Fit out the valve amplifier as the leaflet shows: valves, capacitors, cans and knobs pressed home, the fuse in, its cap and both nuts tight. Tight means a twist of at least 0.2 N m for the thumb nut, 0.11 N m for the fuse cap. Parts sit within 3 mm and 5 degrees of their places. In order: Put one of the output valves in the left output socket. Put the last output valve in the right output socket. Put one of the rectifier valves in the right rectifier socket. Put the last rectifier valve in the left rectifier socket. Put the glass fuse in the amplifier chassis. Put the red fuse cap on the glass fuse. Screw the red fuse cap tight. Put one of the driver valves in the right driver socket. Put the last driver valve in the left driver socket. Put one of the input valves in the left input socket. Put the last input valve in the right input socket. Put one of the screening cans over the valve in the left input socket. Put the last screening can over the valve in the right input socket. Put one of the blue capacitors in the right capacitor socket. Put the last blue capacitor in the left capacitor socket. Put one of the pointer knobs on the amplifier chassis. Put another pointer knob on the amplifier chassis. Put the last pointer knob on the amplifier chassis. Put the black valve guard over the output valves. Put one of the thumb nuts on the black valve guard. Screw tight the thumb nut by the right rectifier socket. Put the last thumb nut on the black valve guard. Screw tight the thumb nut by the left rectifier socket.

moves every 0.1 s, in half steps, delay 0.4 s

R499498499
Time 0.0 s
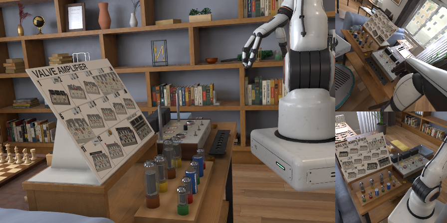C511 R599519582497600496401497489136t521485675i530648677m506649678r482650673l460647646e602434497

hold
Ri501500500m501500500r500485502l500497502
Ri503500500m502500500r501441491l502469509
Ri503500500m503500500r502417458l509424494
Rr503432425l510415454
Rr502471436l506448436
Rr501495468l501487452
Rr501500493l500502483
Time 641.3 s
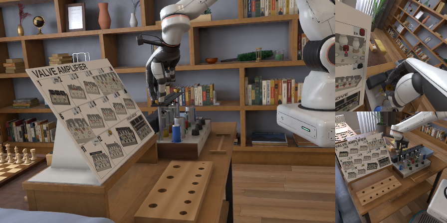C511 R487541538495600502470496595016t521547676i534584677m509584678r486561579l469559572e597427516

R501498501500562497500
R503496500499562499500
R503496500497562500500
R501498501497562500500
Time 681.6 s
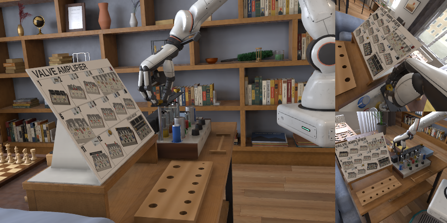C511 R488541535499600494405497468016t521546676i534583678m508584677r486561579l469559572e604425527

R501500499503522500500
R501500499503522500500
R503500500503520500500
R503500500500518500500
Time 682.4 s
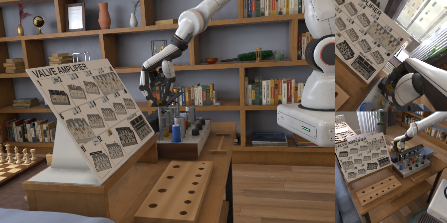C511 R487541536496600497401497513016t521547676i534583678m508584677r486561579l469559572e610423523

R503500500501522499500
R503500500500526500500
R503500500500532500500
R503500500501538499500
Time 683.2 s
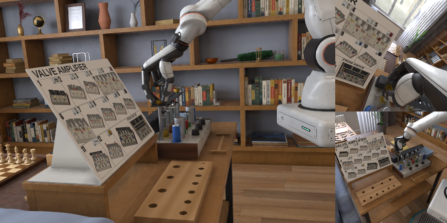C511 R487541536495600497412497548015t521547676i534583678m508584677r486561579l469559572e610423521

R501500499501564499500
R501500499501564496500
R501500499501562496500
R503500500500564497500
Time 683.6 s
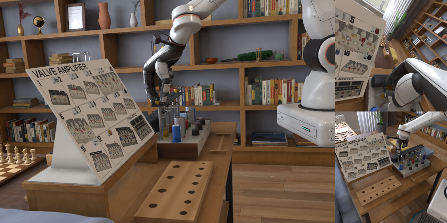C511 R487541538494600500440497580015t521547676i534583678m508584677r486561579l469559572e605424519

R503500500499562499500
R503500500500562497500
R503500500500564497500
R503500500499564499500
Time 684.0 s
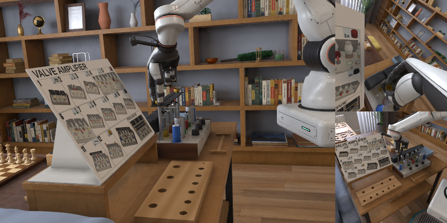C511 R487541539495600503484496599015t521547676i534583678m508584677r486561579l469559572e593428515

R503500500499562499500
R503500500497562497500
R503500500497562497500
R503500500499564499500
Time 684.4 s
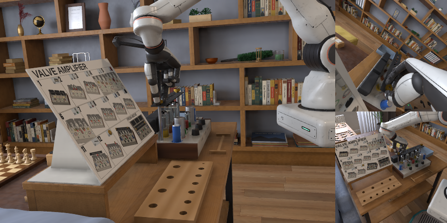C511 R488541540497600505533496594015t521547676i534583678m508584677r486561579l469559572e580435514

R503500500499562499500
R503500500497562500500
R503500500497562500500
R503500500497562500500
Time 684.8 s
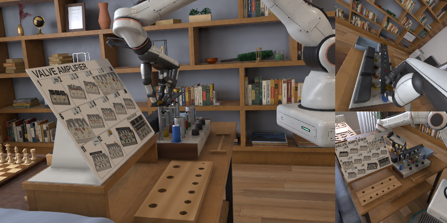C511 R489541540499600505569496573016t521547676i534583678m508584677r486561579l469559572e569444515

R503500500497558500500
R503498500497546500500
R503498500499530501500
R503498500499514501500
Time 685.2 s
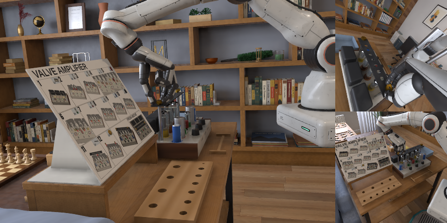C511 R491541540502600505596497526015t521547676i534583678m508584677r486561579l469559572e560453520

hold
hold
R503498500500500500500
hold
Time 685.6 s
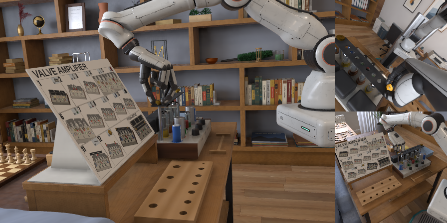C511 R491541539503600504600497495015t521547676i534583678m508584677r486561579l469559572e557458525

Rt502519494i497489496m500492497
Rt501504499i499497499m500498499
Rt500499500i500501500m500501500
Rt500499500i500501500m500501500
Rt500499500i500502500m500502500
Rt500498500i500502500m500502500
Rt500494500i500509500m500507500r500499502l500499502
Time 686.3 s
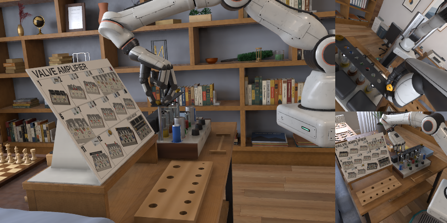C511 R491541539503600503600497495018t521545677i534584678m508584678r486561579l469559572e557458525

Rt500492500i500510500m500508500r500495505l501496504
Rt500496500i500507500r500498508l501497507
Rm501503500r500499505l501499504
Rr500500503l500500503
Rr500500503l500500502
Rr500500503l500500502
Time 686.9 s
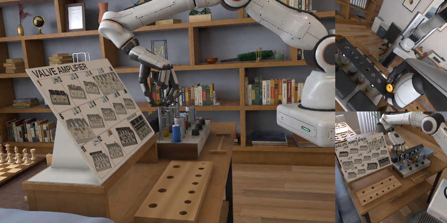C511 R491541539503600503600497495033t521538677i534593678m508592678r486558582l469557574e557458525

Rr500500503l501500502
Rr500500503l501500502
R501498499500494500500r500500503l500500503
R501498499500478500500r500500503
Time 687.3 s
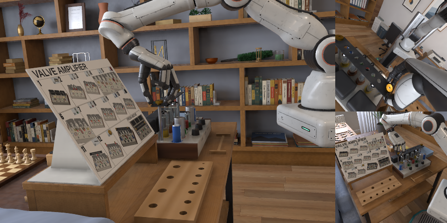C511 R491541539503600503600497495036t521537677i534595678m509595678r486557587l469556579e557458525

R503500500500460500500l500500502
R503498500500440500500
R503498500500424500500
R503498500501418501500
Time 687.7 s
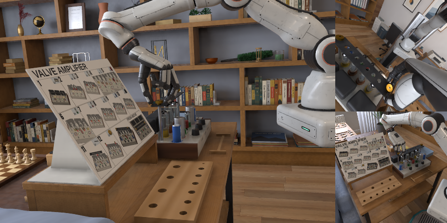C511 R491541539503600503600497497036t521537677i534595678m509595678r486557592l470556583e557458525

R503498500501418501500
R501498499501416501500i499500500
R501498499503416500500
R503498500501416501500
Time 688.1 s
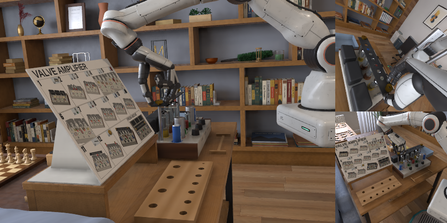C511 R490541540502600504592497540036t521537677i534595678m509595678r486557594l470556584e561452519

R503498500501418501500
R503498500501418501500
R503498500500418503500i501500500
R504498501500418503500
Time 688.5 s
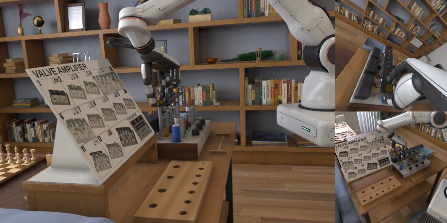C511 R489541540499600504556497583036t521537677i533595678m509595678r486557594l470556584e574440514

R504498501499418501500
R504498498499418501500
R504498501500422503500
R504498501499430504500
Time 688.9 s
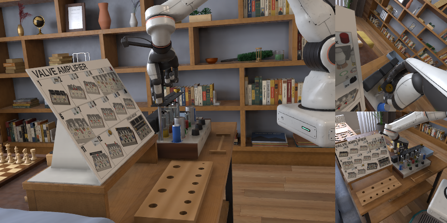C511 R487541539497600503496497600036t521537677i533595678m509595678r486557594l470556584e590430515

R503498500497438503500
R501498501497448503500
R502496504499458501500
R502496504499466501500
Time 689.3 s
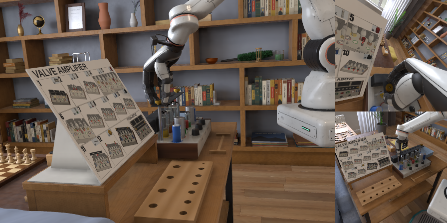C511 R487542537497600501437497578036t521537677i534595678m509595678r486557594l470556584e604424519

R500498503499470501500
R500498503497472503500
R501498501497474500500
R503498503497476500500
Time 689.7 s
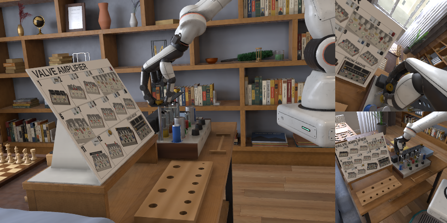C511 R487542536496600499410497543036t521537677i534595678m509595677r486557594l470556584e610423521

R501498501499476501500
R501498501499474501500
R501498501497472500500
R500498503497468500500
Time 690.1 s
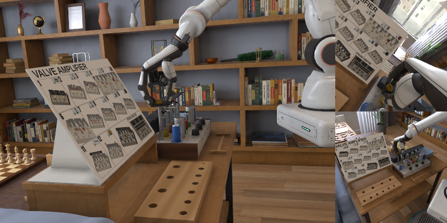C511 R488541536497600498402497518036t521537677i534595678m509595677r486557594l470556584e610423522

R500498500499462501500
R501498501500458500500
R501498501499450499500
R500496500497440500500
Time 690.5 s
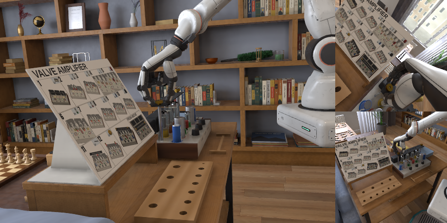C511 R488541535497600497400497500036t521537677i534595678m509595677r486557594l470556584e609423524

R499498501497430500500
R500498503497422497500
R501500501497418497500
R503500503497420497500
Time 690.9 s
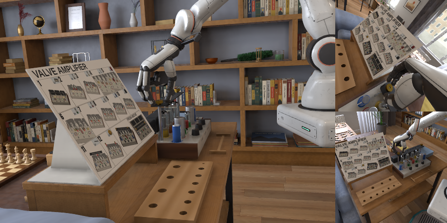C511 R489541535498600497407497464036t521537677i534595678m509595677r486557594l470556584e604425527

R503500503497432497500
R501500501498450496500
R503500500498472496500
R503500500500490497500
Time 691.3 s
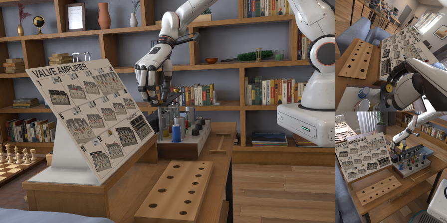C511 R490541535500600496442497419036t521537677i534595678m509595677r486557594l470556584e592430534

hold
hold
Rt500505500i500495500m500496500
Ri500494500
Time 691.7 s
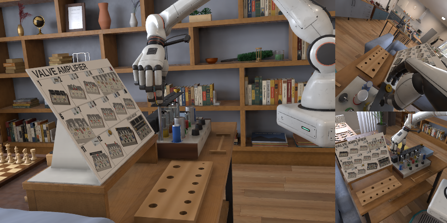C511 R491541535502600496477496403036t521537677i534595678m509595677r486557594l470556584e582437537

Rt500505500i500494500m500496500
Rt500504500i500494500m500496500
Rt500504500i500494500m500496500
Rt500499500i500494500m500496500
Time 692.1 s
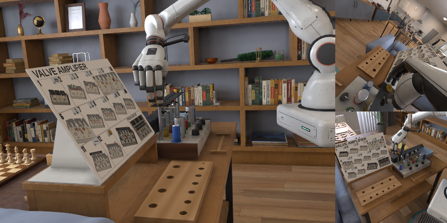C511 R491541535502600496478497403031t521540677i534593678m509593678r486557594l470556584e581437537

R503498500t500499500i499498500m500496501
Rm500495500
Rt501504499i499496499m500499499
Rt502516496i499490497m499495497r500500497l500500498
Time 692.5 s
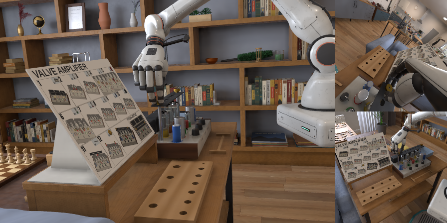C511 R491541535503600496478497403021t521544677i534586679m509587678r486557594l470556584e581437538

Rt502526492i498486495m499490495r500500496l501500496
Rt502521494i498488496m499491496r500500496l501501496
Rt502520494i497487496m500491496r500500496l501501496
Rr500500496l501501497
Rr500501496l500501497
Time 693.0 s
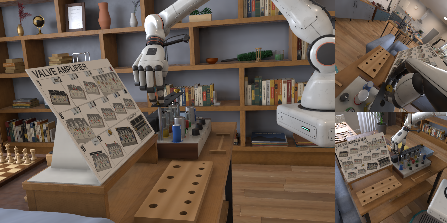C511 R491541535503600496478497403019t521544676i534584679m509585678r486557593l470556584e581437537

Rr500501496l500501497
hold
Rr499501496l500501497
R503498500500504500500
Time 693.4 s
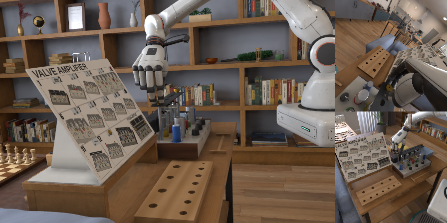C511 R491541535503600496478497403017t521545676i534583679m509584677r486557587l471557578e581437538

R503498500500514500500r499501497l500501497
R503498500500528500500
R503498500500544500500m499492497r500502498
R503498500501556501500t504524492i497486495m499490496
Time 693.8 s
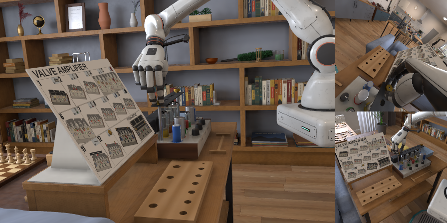C511 R491541535503600496478497403017t521545676i534583679m509584677r486558582l470559574e581437538

R503498500501558501500t504526491i497485494m499489495r500502499
R503498500500560503500t505529490i497483494m500488495
R503498500500560503500
R503498500503560503500
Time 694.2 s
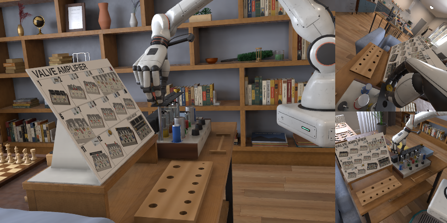C511 R490541535503600495453497412017t520545676i534583679m508584677r486560580l469559572e586434536

R503498500503556503500
R503498500501552501500
R503498500501544501500
R503500500503540500500
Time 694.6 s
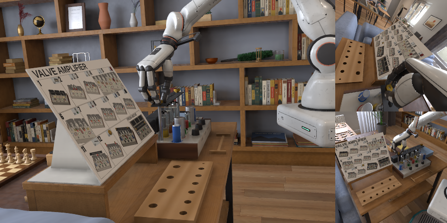C511 R489541535500600494419497442016t520546676i535582678m509584677r486561579l469559572e597428531

R503500500503534500500
R503500500503530500500
R503500500503526500500
R503500500501522501500i495483493
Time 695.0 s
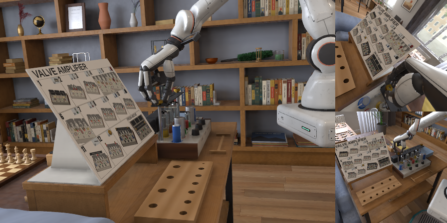C511 R488541535498600495403497476016t520546676i535582679m509584677r486561579l469559572e605424527

R503500500501520501500
R503500500501520499500
R503500500501518499500
R503500500500518500500
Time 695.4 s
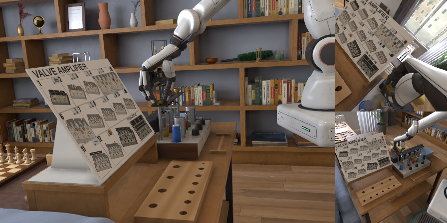C511 R488541535497600496400497499016t520546676i535582679m509584677r486561579l469559572e609423524

R504500501500518500500
R504500501501518499500
R503500500501518499500
R503500500501520499500
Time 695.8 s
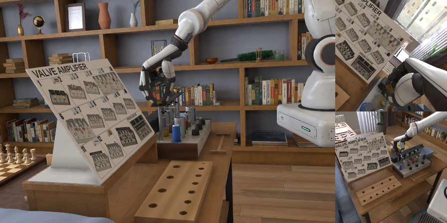C511 R487541535496600497401497513016t520546676i534582678m509584677r486561579l469559572e610423523

R504500501500522500500t506528490
R504500501500524500500
R503500500501528499500
R503500500501534499500
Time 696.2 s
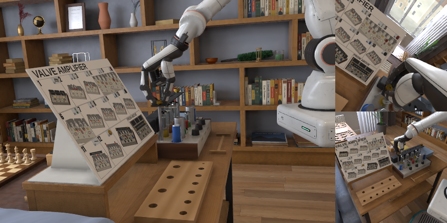C511 R487541536496600497404497527016t520546676i534582678m509585677r486561579l469559572e610423522

R503500500501542499500
R501500501501550499500
R501500501500556500500
R503500500500560500500
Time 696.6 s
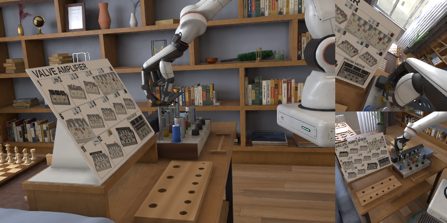C511 R487541536495600498410496543016t521547676i534583678m509584677r486561579l469559572e610423521

R503500500500560497500
R503500500500560497500
R503500500500560497500
R503500500500560497500
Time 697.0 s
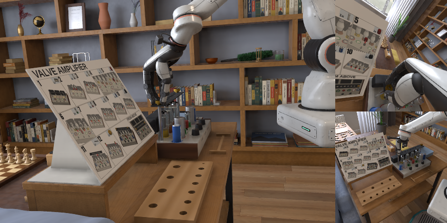C511 R487541537494600500436496577016t521547676i534583678m509584677r486561579l469559572e605424519

R503500500500558497500
R503500500500558497500i496481492m500489495
R503500500500558497500
R503500500499556499500
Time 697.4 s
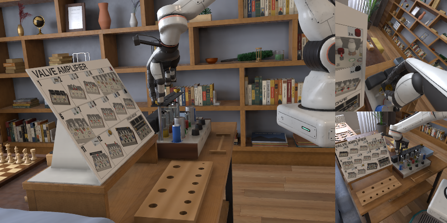C511 R487541539495600502472497596016t522546676i534583678m509584677r486561579l469559572e595428516

R503500500499546499500
R503500500499532499500
R503498500499516499500
hold
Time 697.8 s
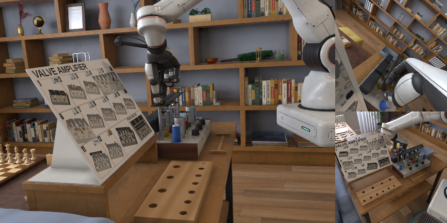C511 R488541540497600504523496597015t522547676i534582678m509584677r486561579l469559572e583434514

hold
R504498498500510500500
R504500498500522500500
R503500500500536500500
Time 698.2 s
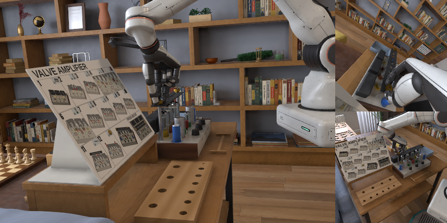C511 R488541540498600505542497590015t521546676i534582678m509584677r486561579l469559572e576439514

R503498500499546499500
R503500500499550499500
R503500500499552501500
R504498498499552501500
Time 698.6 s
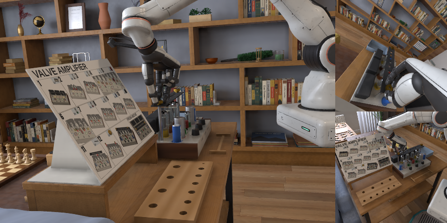C511 R489541540498600505550496587015t521547676i535582678m509584677r486561579l469559572e574440514

R503498497499550499500
R503500497499550499500
R503498497497552500500
R503498497499552501500
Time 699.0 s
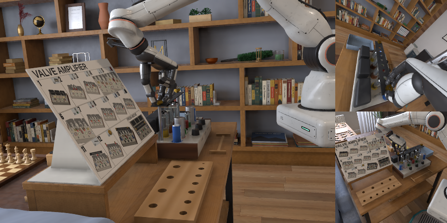C511 R490541540500600505581497558015t520547676i534582678m509585677r486561579l469559572e566447517

R504498496499550501500t510527491m499487495
R504498496497540500500
R501498496497530500500t513528490
R501498496499516501500
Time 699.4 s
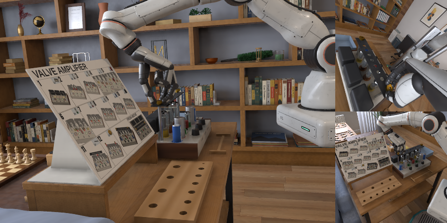C511 R491541540503600505597496523015t517547676i534581678m510586678r486561579l469559572e559454521

Rt514528490m498486494
hold
Rt515528490
Rt512521494i496486495m500490496
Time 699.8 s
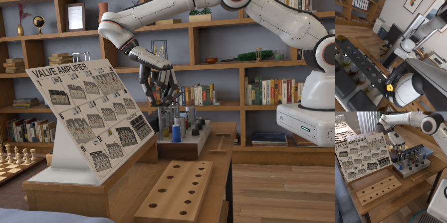C511 R491541540504600504600496496015t516547676i534581678m510586678r486561579l469559572e557458525

Rt504507499i499495499m500497499
Rt499500500i500501500m500501500
Rt499499500m500502500
Rt500498499i499501499m500502500
Rt500498500i499501500m500503500
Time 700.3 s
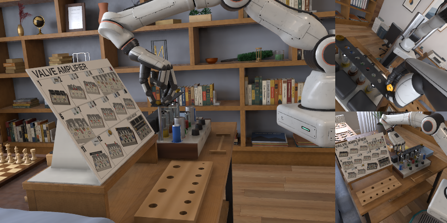C511 R491541540504600504600497496015t517547676i535582678m509585678r486561579l469559572e557458525

Rt501495500i499506499m500505500r500499502l500499502
R503498500t503493501i500511500m500507500r500496505
Rt504495501i499511499r500497508l501497507
R503498503500500500500t504497500i499506500r500499505l501498505
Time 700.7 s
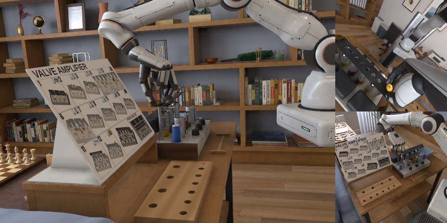C511 R491541539504600504600497495020t516545676i535585678m509588678r486561579l469559572e557458525

Ri499500500r500500503l501497505
Rt501500500r500500503l501498504
hold
Rr500500503l501500502
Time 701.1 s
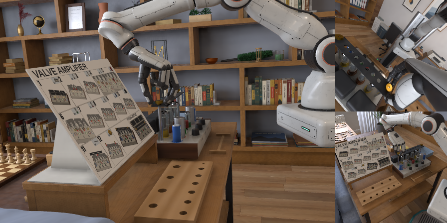C511 R491541539503600503600497495036t519538677i534596677m509595678r486557586l469557577e557458525

Rt501500500r500500503l500501502
Rr500500503
Rr500500503l500501502
R501498499500496500500
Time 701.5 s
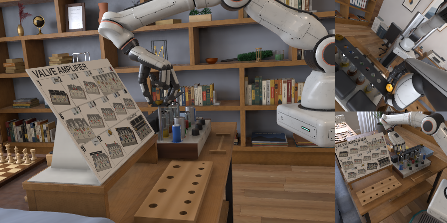C511 R491541539504600503600497495036t521538676i534595678m509595678r486557590l470554582e557458525

R501498499500482500500
R503500500500466500500
R503500500500446500500
R503498500501428501500
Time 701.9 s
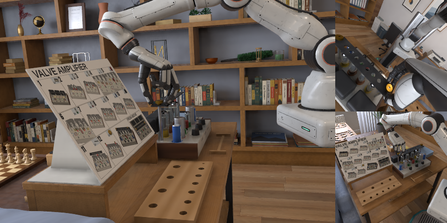C511 R491541539504600503600497495036t521538676i534595678m509595678r486557593l470555584e557458525

R503498500501422501500
R503498500501420501500
R503498500501420499500
R503498500501420499500
